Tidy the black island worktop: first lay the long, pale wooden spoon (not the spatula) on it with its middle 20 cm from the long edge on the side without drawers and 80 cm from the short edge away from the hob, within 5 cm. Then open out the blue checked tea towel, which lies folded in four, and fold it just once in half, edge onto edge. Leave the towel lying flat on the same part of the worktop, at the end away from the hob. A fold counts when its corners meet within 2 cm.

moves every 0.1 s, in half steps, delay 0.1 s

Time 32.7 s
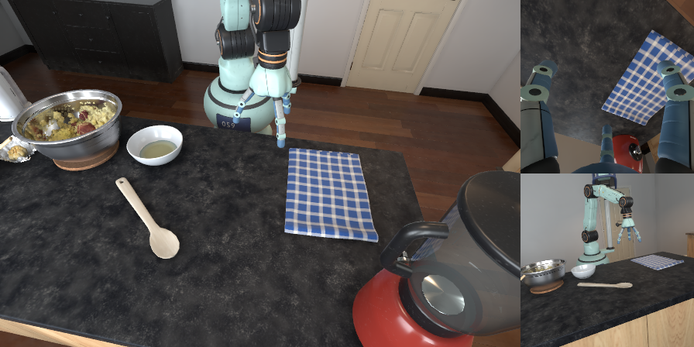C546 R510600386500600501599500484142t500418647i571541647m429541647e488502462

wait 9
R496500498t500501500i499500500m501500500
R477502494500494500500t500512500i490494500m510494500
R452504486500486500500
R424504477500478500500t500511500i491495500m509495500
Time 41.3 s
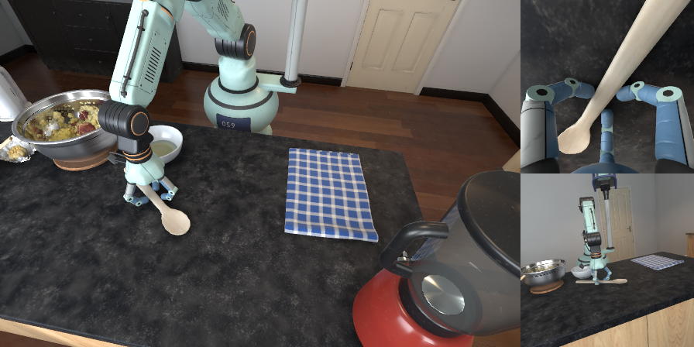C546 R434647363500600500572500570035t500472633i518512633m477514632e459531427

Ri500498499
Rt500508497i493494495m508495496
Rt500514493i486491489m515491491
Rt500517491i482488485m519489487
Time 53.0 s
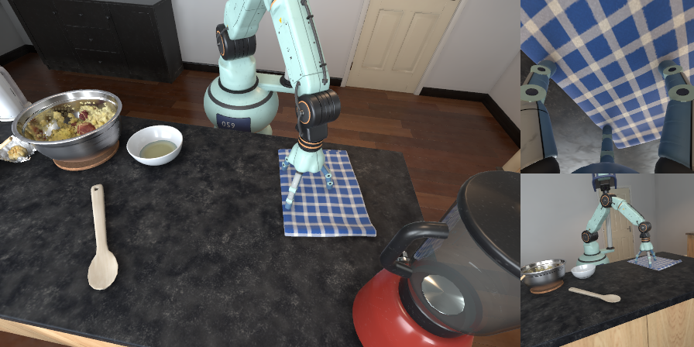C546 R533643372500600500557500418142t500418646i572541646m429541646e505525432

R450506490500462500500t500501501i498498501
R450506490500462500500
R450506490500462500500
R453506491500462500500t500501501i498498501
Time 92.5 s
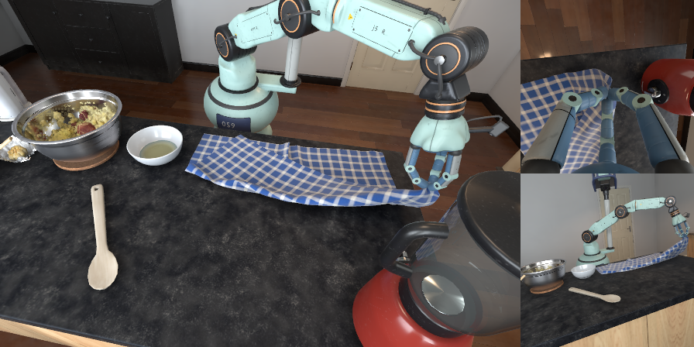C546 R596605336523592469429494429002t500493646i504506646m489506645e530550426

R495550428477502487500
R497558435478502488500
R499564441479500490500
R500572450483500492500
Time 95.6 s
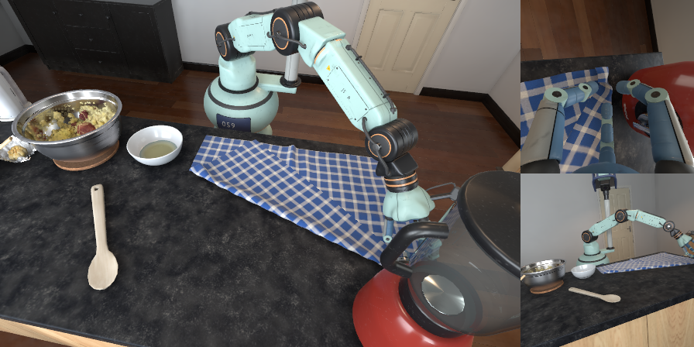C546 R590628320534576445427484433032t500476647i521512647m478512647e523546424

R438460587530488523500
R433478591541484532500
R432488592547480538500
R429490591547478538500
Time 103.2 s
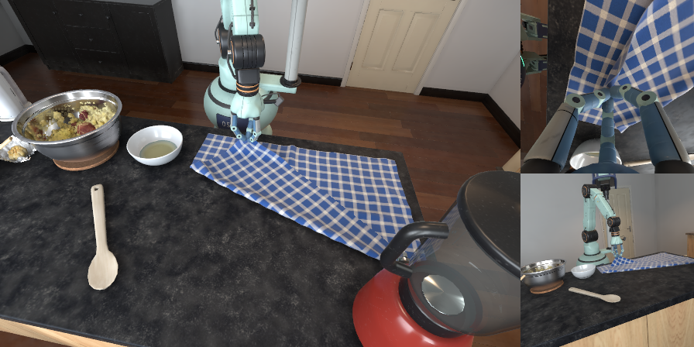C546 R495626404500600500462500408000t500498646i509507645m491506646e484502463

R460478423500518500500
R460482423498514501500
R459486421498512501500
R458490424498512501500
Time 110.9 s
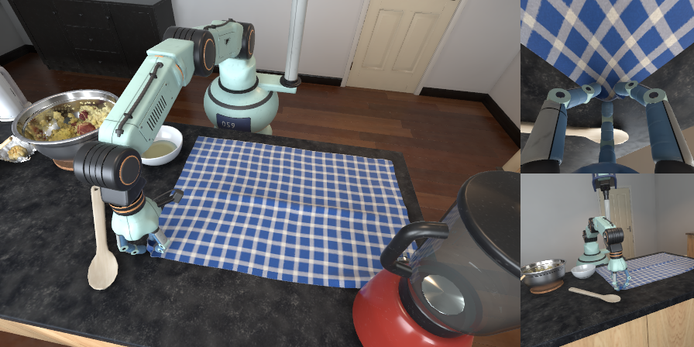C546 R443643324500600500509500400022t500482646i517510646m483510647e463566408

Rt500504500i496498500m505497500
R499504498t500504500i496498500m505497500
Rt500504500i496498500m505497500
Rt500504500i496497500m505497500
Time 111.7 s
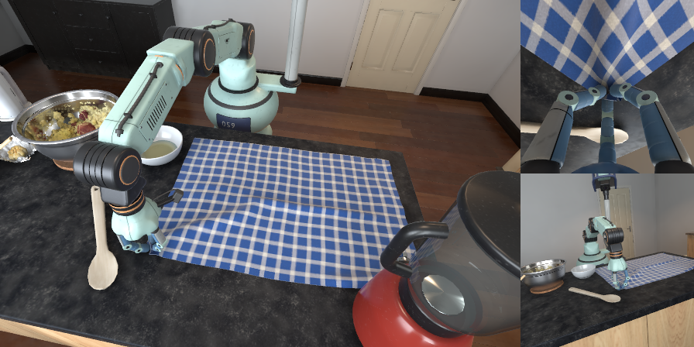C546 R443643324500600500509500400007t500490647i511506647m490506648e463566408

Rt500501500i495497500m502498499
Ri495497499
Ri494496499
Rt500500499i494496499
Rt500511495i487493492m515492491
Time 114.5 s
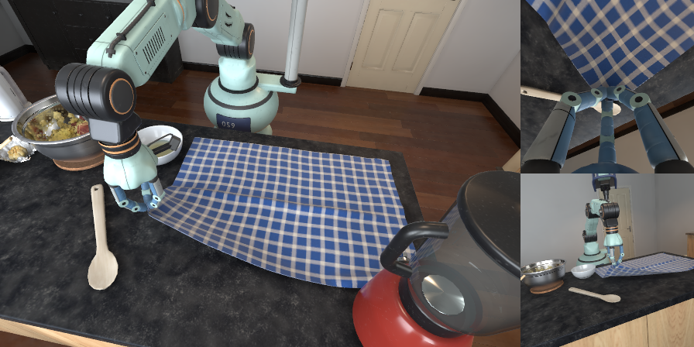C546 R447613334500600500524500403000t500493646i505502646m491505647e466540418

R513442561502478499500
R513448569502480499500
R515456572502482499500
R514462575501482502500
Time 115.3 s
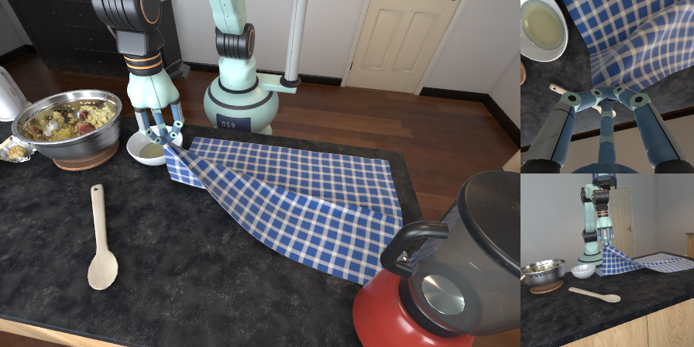C546 R454594368500600499553500415000t500493646i505502646m491504647e473507452

R514506585503484501500
R513512583503486501500
R512520581502486499500
R511530577502484499500
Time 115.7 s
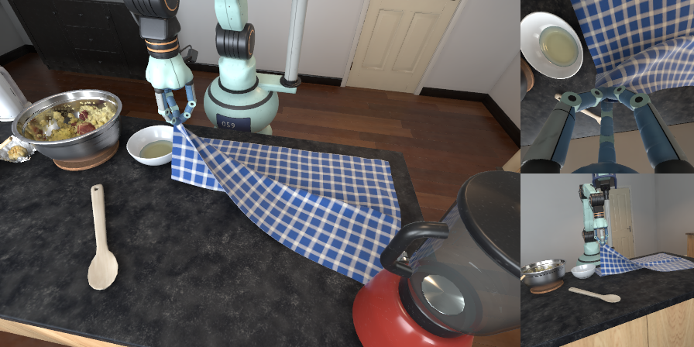C546 R457595384500600500561500421000t500493646i505502646m491504647e476502463

R510538573503484501500
R509546571501484502500
R508552565500484500500
R507558560502484499500
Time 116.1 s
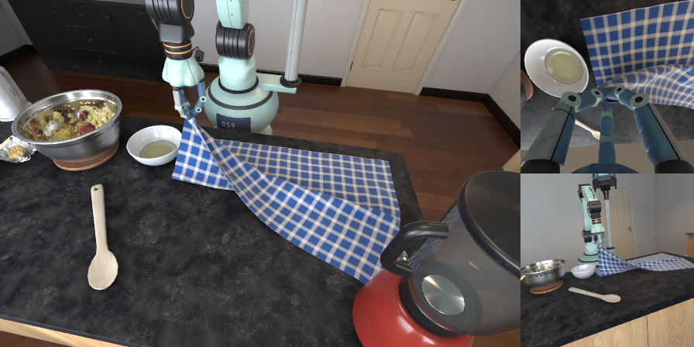C546 R459603401500600500570500429000t500493646i505502646m491504647e478498474

R505566554502484499500
R503570547500486500500
R501574540500486500500
R501576533500484500500
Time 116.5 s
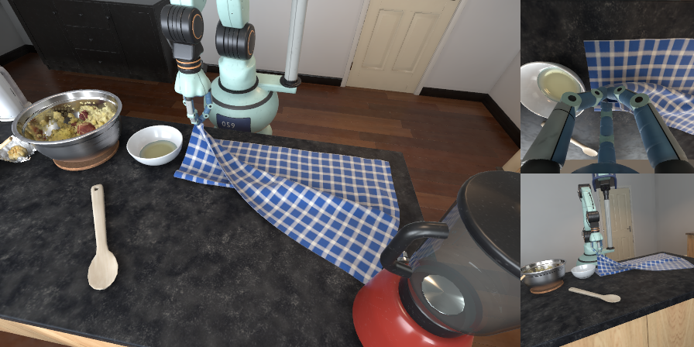C546 R460618413500600500578500438000t500494646i504503646m491504647e478498476

R500578524501484502500
R498578518501486502500
R498564511500488500500
R498546508500492500500
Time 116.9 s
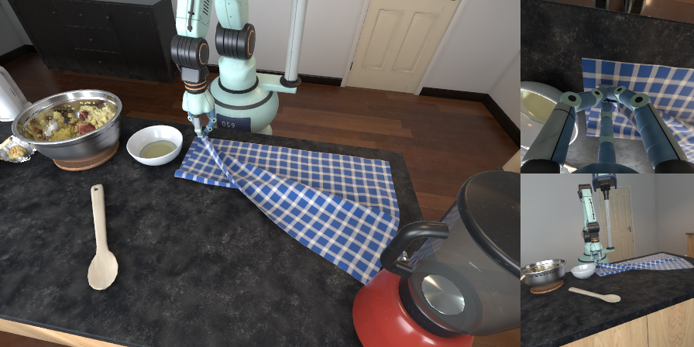C546 R460637419500600501586500448000t500494646i504503646m490504647e474502463

R501522504
R501506502
hold
hold
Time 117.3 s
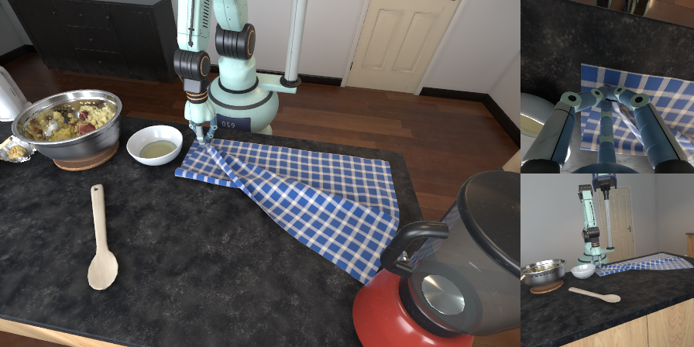C546 R460641420500600501587500450000t500494646i504503646m490504647e474503461

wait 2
R492500510
R484502523
R480502528
R479500529
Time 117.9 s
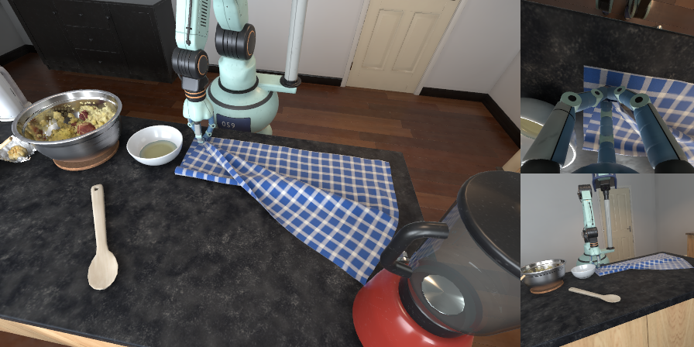C546 R458641423500600501587500450000t500494646i504503646m490504647e473503462

R482500527
R484500523
hold
R498500504
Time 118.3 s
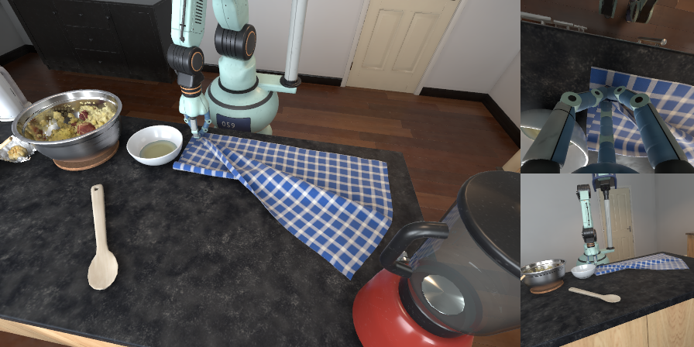C546 R454641428500600500587500450000t500494646i504503646m490504647e472502465

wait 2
Ri472484475m533483473
Rt500514490i481489483m524488481
Rt500497498i500499496m506499494
Rt500485501i514507500m492507499
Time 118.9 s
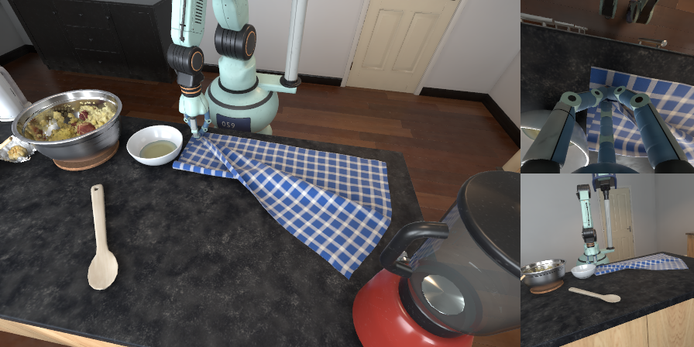C546 R454641428500600501587500450000t500493645i505503645m490504647e472502465

Rt500483502i516509502m489508500
Rt500484502i517510502m487509501
Rt500494501i508505502m493504501
Rt500499500i502502500m498501500
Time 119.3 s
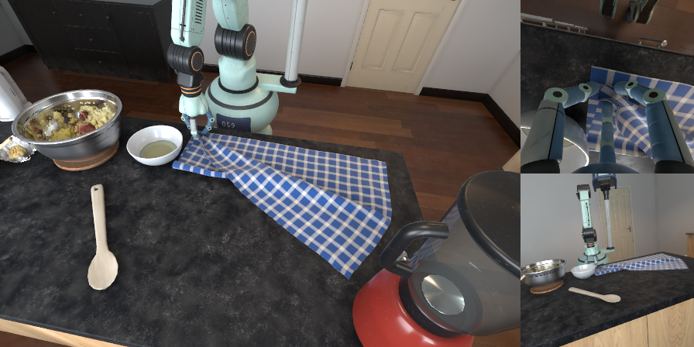C546 R454641428500600501587500450030t500476646i520511646m480511646e472502465

Ri499500500
Rt500501500
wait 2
R500478500t500491500i508504500m492504500
R502456499
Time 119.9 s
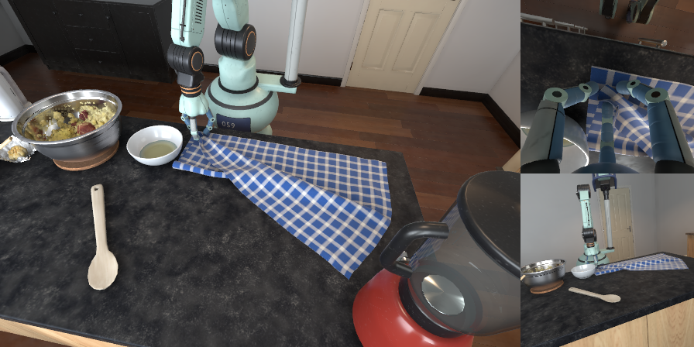C546 R454641429500600501587500450031t500477647i520512647m480512646e472502465

R510442493i507504500m493504500
R522438485
R544436468500498500500
R561440451499498498500
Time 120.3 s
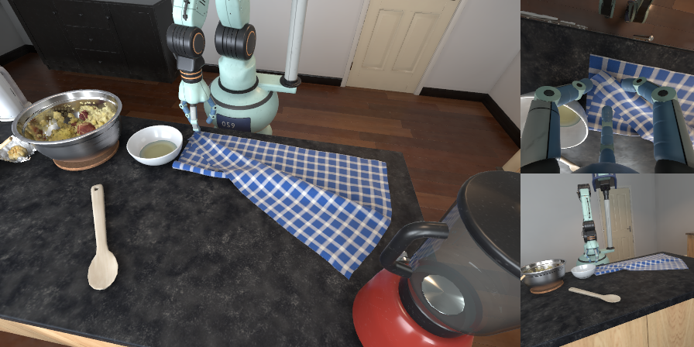C546 R458628426500600500587501450048t500468647i528516647m472516646e477498475

R575458432494498499500
R579482420492498498500
R580496412491498497500
R581502409491498497500
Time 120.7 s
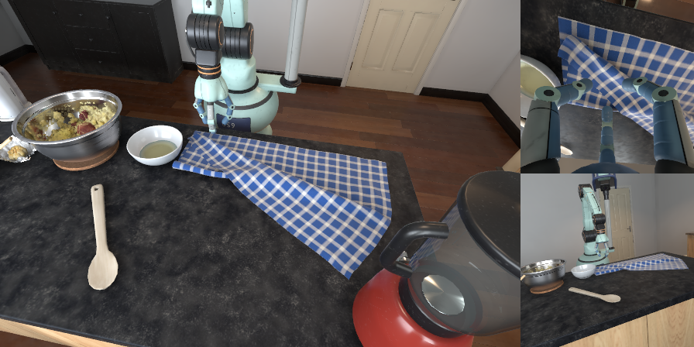C546 R476620408499600496588498452048t500468647i528516647m472516646e480498474

R580504412491498497500
R581504409488498496500
R579502410488498496500
R579502410489498498500
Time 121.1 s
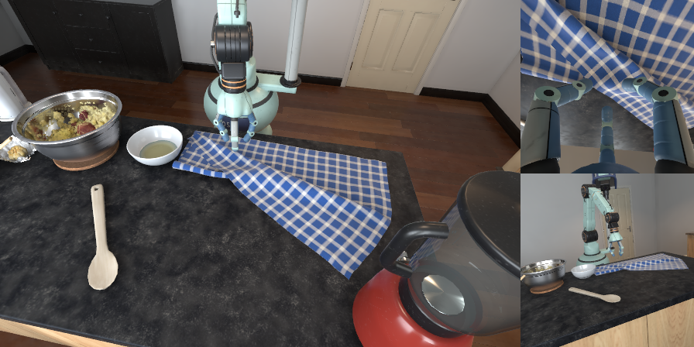C546 R493620388500599488588494453048t500468647i528516647m472516646e484502461

R579504410489498498500
R581504409489496498500
R580504412489496498500
R580504412487498499500
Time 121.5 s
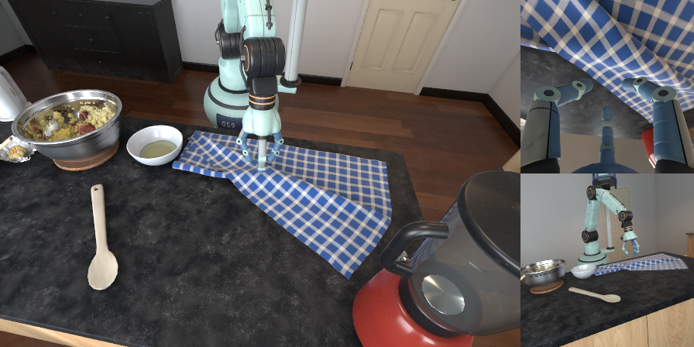C546 R510621368501598482589491456048t500468647i528516647m472516646e491509449

R581504409486498497500
R579504410489498498500
R578504411489498498500
R579504410487496499500
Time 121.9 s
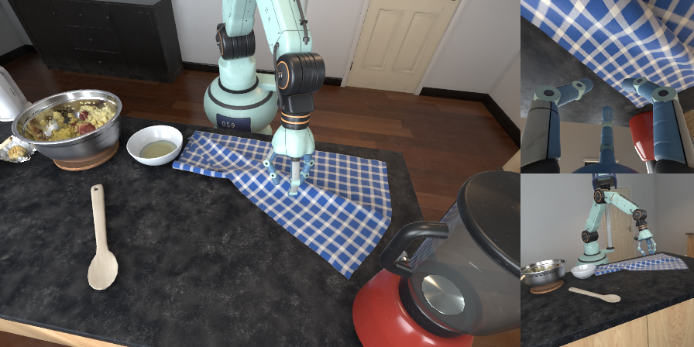C546 R528621349502597474590487458048t500468647i528516647m472516646e500519437

R579506410487496499500
R578506411489498498500
R569512420491498497500
R558518432492498498500
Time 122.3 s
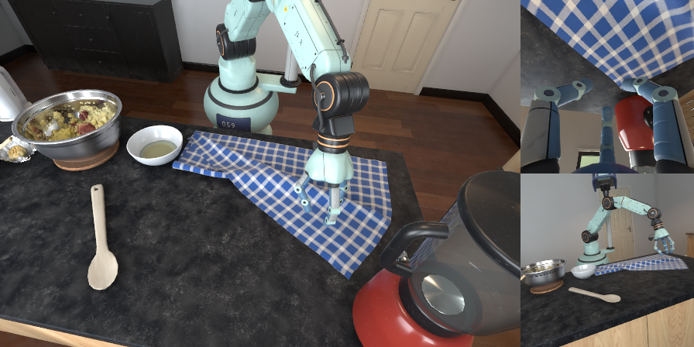C546 R543621332503595468590484460048t500468647i528516647m472516646e507530428

R545528445
R535538455494500499500
R529544461
R529546464
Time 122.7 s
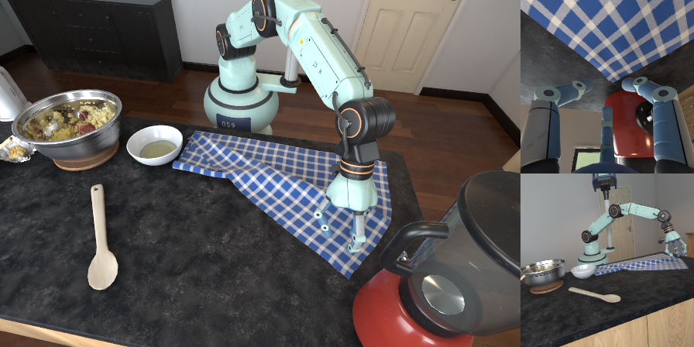C546 R552627320503594465590483461048t500468647i528516647m472516646e514546419

R524540467
R518532473
R510520486
hold
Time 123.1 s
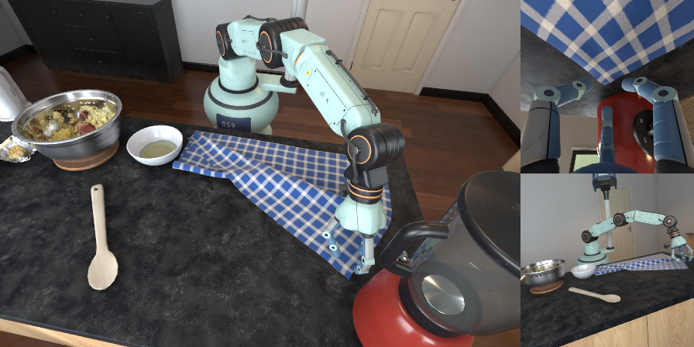C546 R557635314503594465590482461048t500468647i528516647m472516646e518562414

R502500499
hold
hold
R498508501500508500500
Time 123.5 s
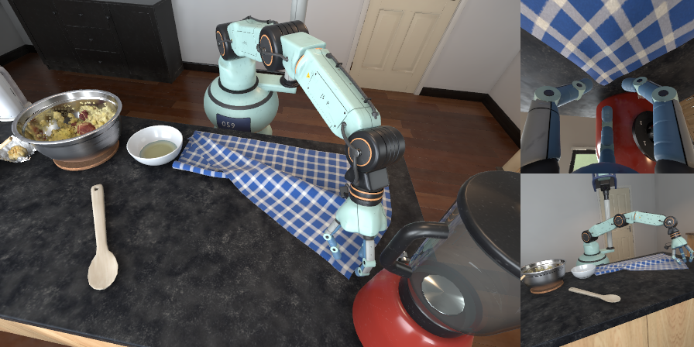C546 R557636313503593465590482461048t500468647i528516647m472516646e519564414

R497514499500516500500
R499518498498520501500
R499520498497522499500
R497520499497520499500
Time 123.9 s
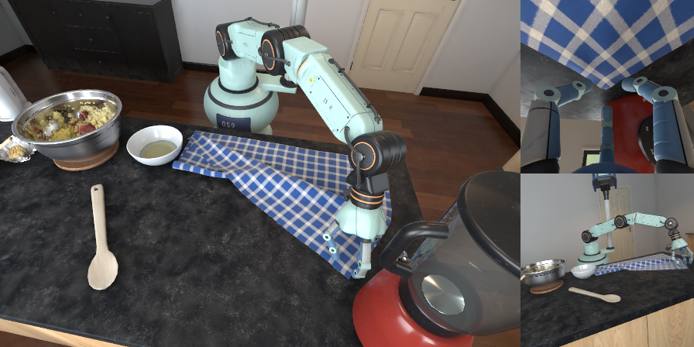C546 R556640313498593464584482449048t500468647i528516647m472516646e520567413

R497516499498516501500
R499508498500510500500
hold
hold
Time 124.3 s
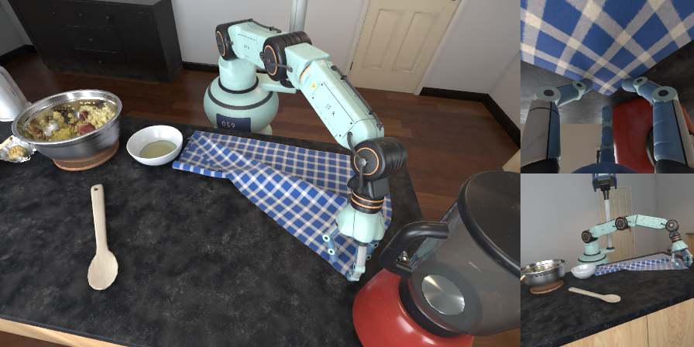C546 R556642313495593463580481442048t500468647i528516647m472516646e521569413

hold
hold
R500502500
R500504500
R500506500
Rt500499500
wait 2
R500506500t500504500i496497500m504498500
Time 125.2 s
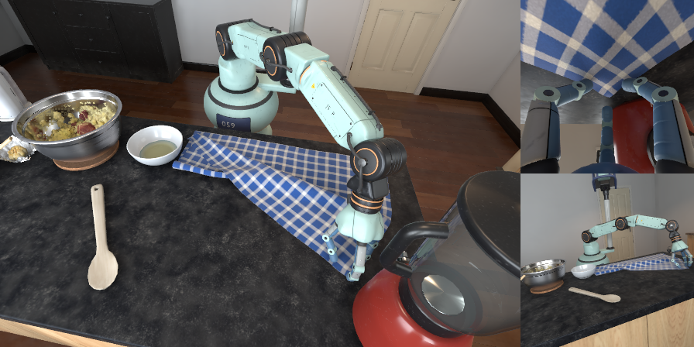C546 R556642313495593463580481442048t500468646i528516646m472516646e521569413

hold
R502506499m504498500
Rt500503501i496498500m504498500
Rt500503501i496498500m504498500
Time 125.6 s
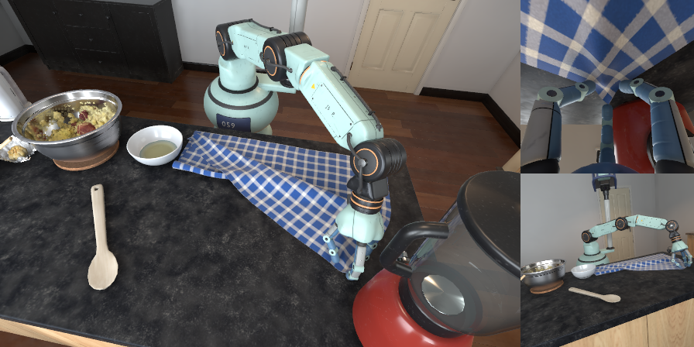C546 R556642313495593463580481442038t500473646i523514646m476514646e521570413

Rt500503501m504498500
Rt500504500i496498500m504498500
Rt500504500i496498500m504498500
R500506500t500504500i496498500m504498500
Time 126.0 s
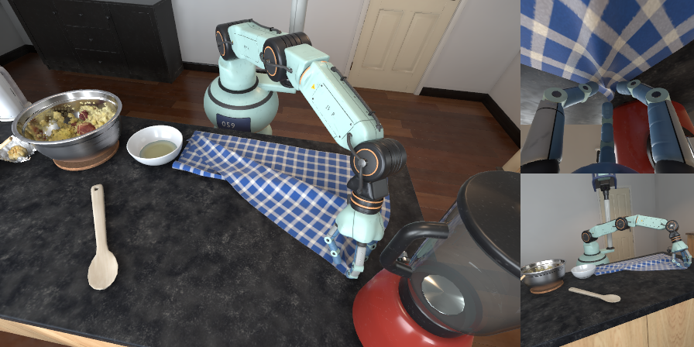C546 R556642313495593463580481442030t500478646i520512646m480512646e521570413

Rt500504500i496497500m504497500
Rt500503501i497497500m504497500
Rt500503501i497497500m504497500
Rt500503501i497497500m504498500
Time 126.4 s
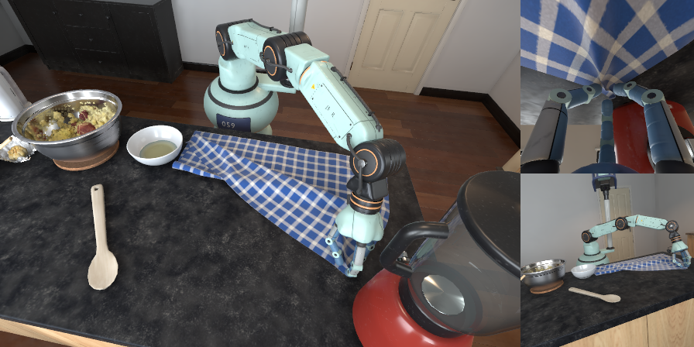C546 R556643313495593463580481442019t500483646i515509646m484509647e521569413

Rt500504500i496498500m504498500
R502506499t500505500i496498500m504498500
Rt500505500i496498500m504498500
Rt500504500i496498500m505497500
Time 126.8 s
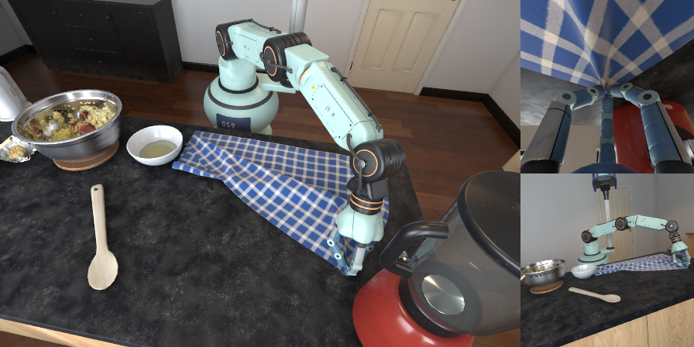C546 R556643313495593463580481442008t500490646i511507646m489506647e521570413

Rt500504501i497498501m505497500
R499504498t500504500i496497500m505497499
Rt500505500i496497500m506497499
Rt500506499i495496499m506497499
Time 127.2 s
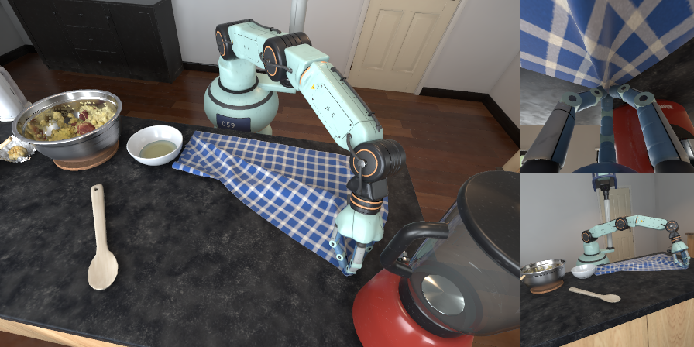C546 R556643313495593463580481442002t500492647i509506648m493504647e521570413

Rt500501499i499498499
Rt500503498i497497498m503499498
Rt500513493i485490490m515492490
R500506500t500522487i474484481m525486480
Rt500528481i467479471m532482471
hold
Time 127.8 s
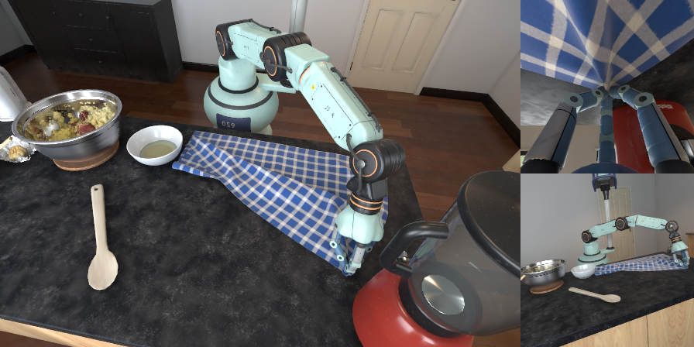C546 R556643313496593463580481443000t500494647i508507647m494501647e521570413

Ri468479472m532484472
R500506500
hold
hold
R500508500
hold
hold
hold
R500506500
hold
hold
R500508500
hold
hold
R500506500
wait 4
R502482503502500496500
R506460508504502492500
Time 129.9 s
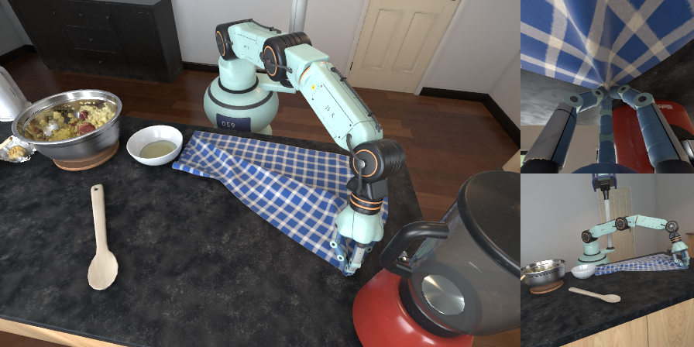C546 R556643313496593463580481442000t500494647i508507647m494501647e521568413

R508438516505508487500
R511432524506510484500
R507454517505506489500
R503484505
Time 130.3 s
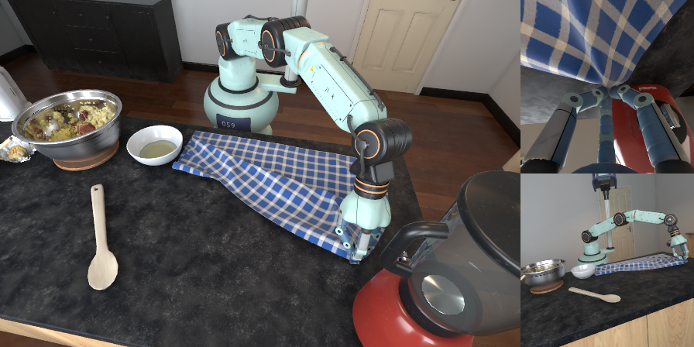C546 R558631317502594466575476438000t500494647i508507647m494501647e519560415

R502500499
hold
hold
hold
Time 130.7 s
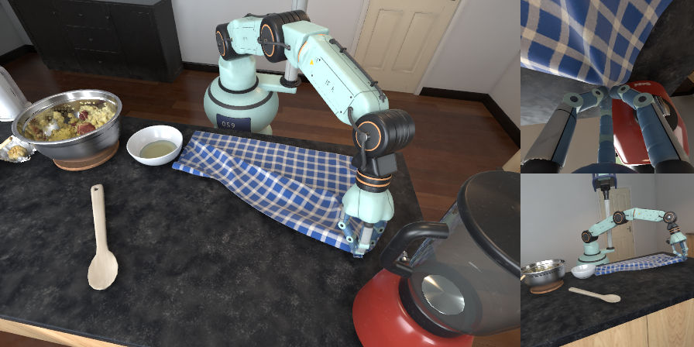C546 R559629317503594467574476437000t500494647i508507647m494501647e519559416

hold
R512472521507510493500
R524444542513518487500
R531438556517522486500
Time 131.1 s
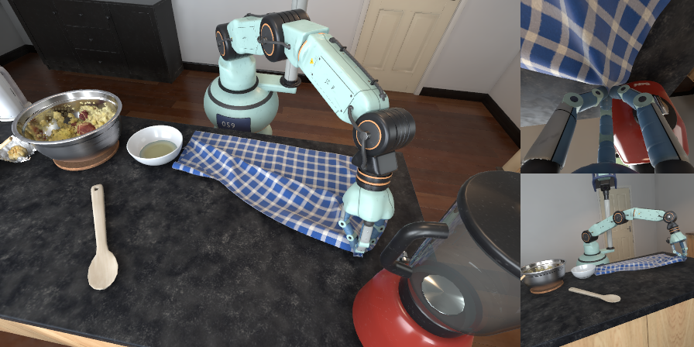C546 R560625320505595470570475433000t500494647i508507647m494501647e519554417

R536448560519524489500
R539456561523524494500
R539462565522524497500
R540468570519520499500
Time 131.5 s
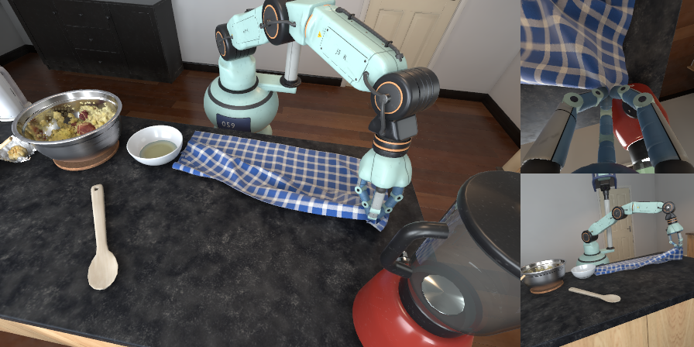C546 R568614334507598483555482419000t500494647i508507647m494502647e522549421

R542472573517518503500
R542482573516518506500
R545488573516516506500
R546494575513516505500
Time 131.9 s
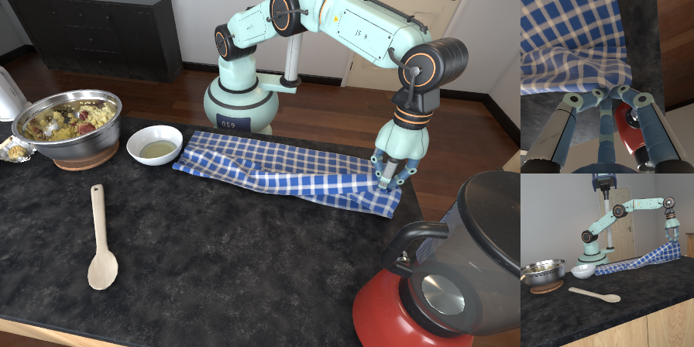C546 R578609350503600493543493410000t500494647i508506647m494502647e528545427

R544498576511516505500
R543502575507516503500
R542508573504516502500
R543514575503516501500
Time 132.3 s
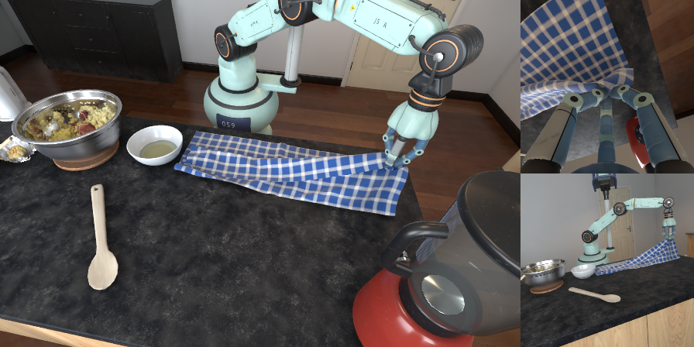C546 R587609367500600499532500405000t500494647i508506647m494502647e532539434

R543520575502518499500
R541526571502518499500
R539534568500518500500
R538542564500518500500
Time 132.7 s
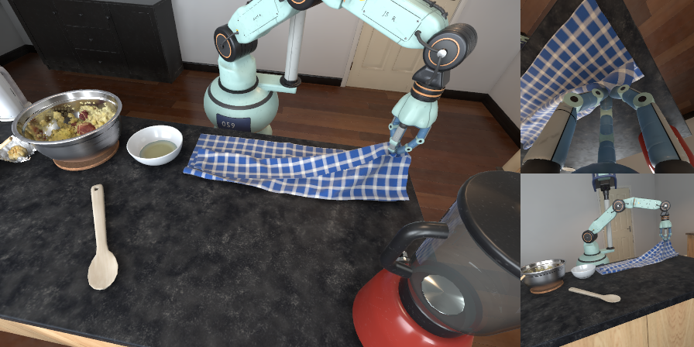C546 R597614383500600500518500402000t500494647i508506647m494502647e535534441

R536548560502518499500
R533556555502520499500
R529564550500522500500
R522570540500522500500
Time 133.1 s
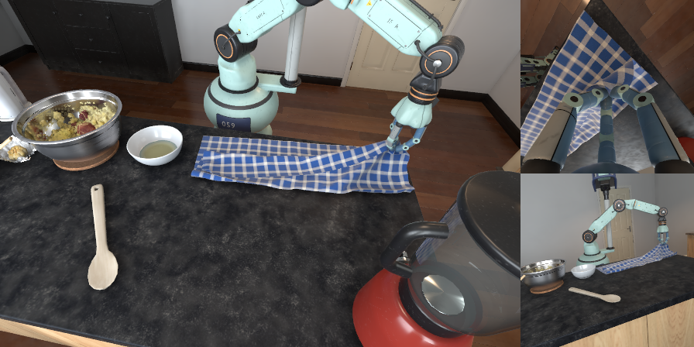C546 R604625396499600500503500400000t500494647i508506647m494502647e540535445

R516572530500522500500
R511562519502518499500
R507546510501512497500
R501524504499506498500
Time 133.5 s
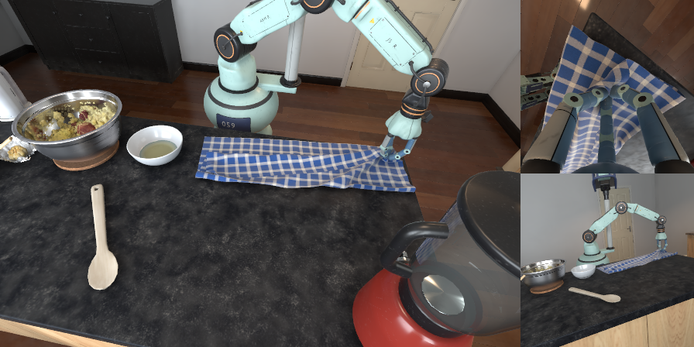C546 R608638401499600501489500401000t500494647i508506647m494502647e543539445

hold
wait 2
Rt500526482m531484472
Rt500517488i477485482m522489482
Rt500497496i497497494m502501494
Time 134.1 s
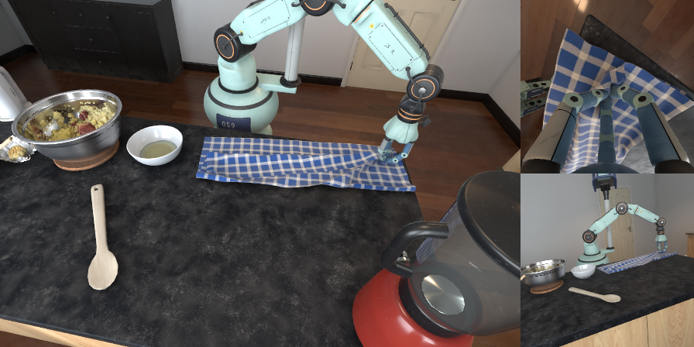C546 R608641402500600500487500401000t500494647i508506647m494502647e544539445

Rt500484500i511505499m487509499
Rt500482501i514507500m484512501
Rt500482502i516508502m484512503
Rt500493500i508504501m492505501
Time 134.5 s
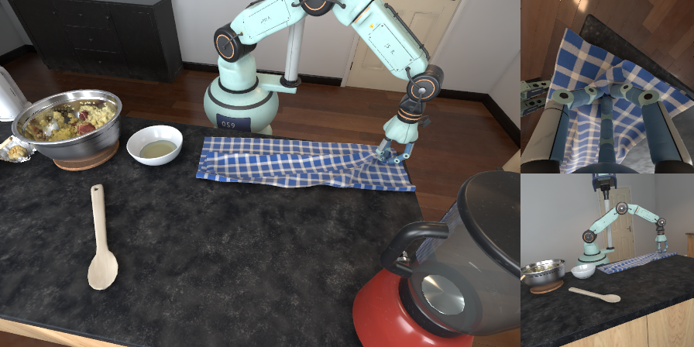C546 R608641402500600500487500401017t500482646i514509645m486507645e544539445

Ri502501500m498501500
Rm501499500
Rt500502499i497498499m503498499
Rt500506498i492495497m508496497
Rt500510497i488493495m512493495
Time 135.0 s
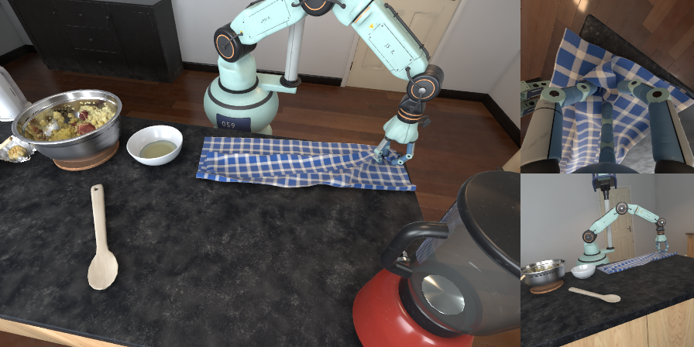C546 R608641402500600500487500401033t500475646i521512646m479512646e544539445

hold
Rt500504499i495497498m505497498
Rt500500501i500500501m499500501
R500482500t500488505i511507506m489506506
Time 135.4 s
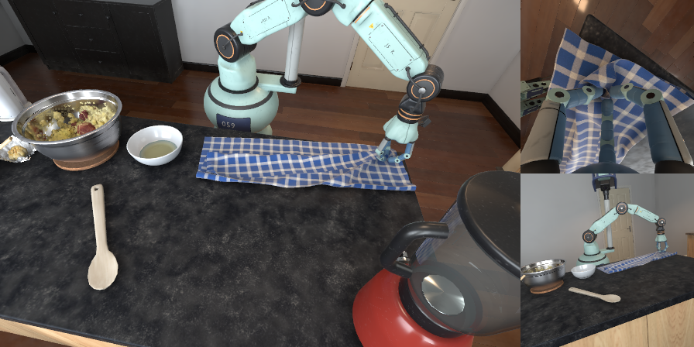C546 R608641402500600500487500401010t500484643i511506642m490506642e544539445

R497458499t500462509i535521510m464520510
R487440499t500444504i550529505m450529505
R473434499t500448498i549528499m451528499
R443436498i533519495m467519495
